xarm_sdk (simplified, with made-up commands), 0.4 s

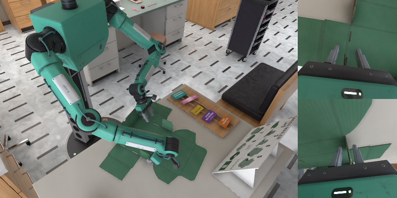R 638 -241 37, -49 3 -87, -6 -100 0, 29. L 500 8 30, 43 -2 -90, -6 -100 0, 47. Base. Camera 894 -757 1014, -33 64 -69, 88 47 1
right.set_servo_cartesian([637.9, -241.4, 37.0, 179.9, 29.2, -3.2])
right.set_gripper_position(227)
left.set_servo_cartesian([500.2, 7.7, 30.0, -180.0, -25.2, -3.2])
left.set_gripper_position(367)
base.move(0.0, 0.0, 0.0)

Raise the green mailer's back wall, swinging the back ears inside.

right.set_servo_cartesian([638.5, -240.9, 36.9, 179.9, 29.2, -2.7])
right.set_gripper_position(1)
left.set_servo_cartesian([508.1, 7.8, 11.9, -180.0, -25.2, -3.2])
left.set_gripper_position(365)
